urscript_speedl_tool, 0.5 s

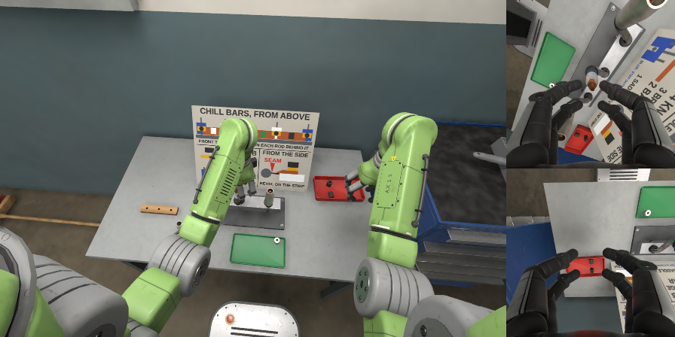R 318 604 332, 0 100 0, -100 0 8, 35, tips 18 -26 146, 18 26 146, -18 26 146, -18 -25 146. L -36 663 384, 0 100 0, -40 0 92, 24, tips 18 20 146, 18 -20 146, -18 -20 147, -18 20 147. Base. Head 5 55. Camera 1645, 0 82 57, 100 0 0

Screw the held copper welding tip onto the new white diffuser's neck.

speedl(in_tool([0.000, 0.000, 0.000, 0.00, 0.00, 0.00]), a=5) # right
rq_move(183) # right
set_thumb([0.000, 0.000, 0.000]) # right
set_index([0.000, 0.000, 0.000]) # right
set_middle([0.000, 0.000, 0.000]) # right
set_ring([0.000, 0.000, 0.000]) # right
speedl(in_tool([0.002, 0.014, -0.001, -0.01, -0.01, -0.74]), a=5) # left
rq_move(205) # left
set_thumb([0.000, 0.000, 0.000]) # left
set_index([0.000, 0.000, 0.000]) # left
set_middle([0.000, 0.000, 0.000]) # left
set_ring([0.000, 0.000, 0.000]) # left
set_base([0.000, 0.000, 0.000])
set_head([0.00, 0.00])
